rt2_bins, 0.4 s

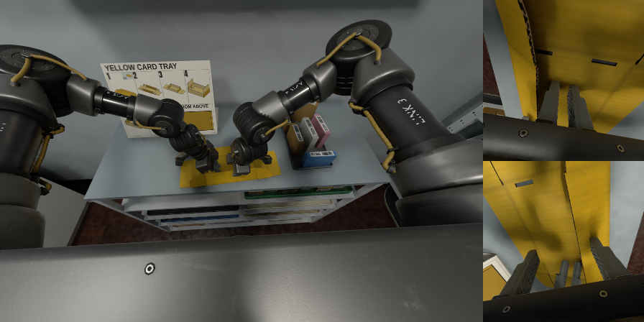R 439 8 49, 31 23 -92, -94 -8 -34, 70. L 445 78 17, 2 -34 -94, 100 3 1, 13. Base. Head -3 58. Camera 114 -3 590, 53 -3 -85, -5 -100 0

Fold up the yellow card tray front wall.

0 131 128 119 128 128 128 93 128 128 129 128 128 128 226 128 128 128 128 128
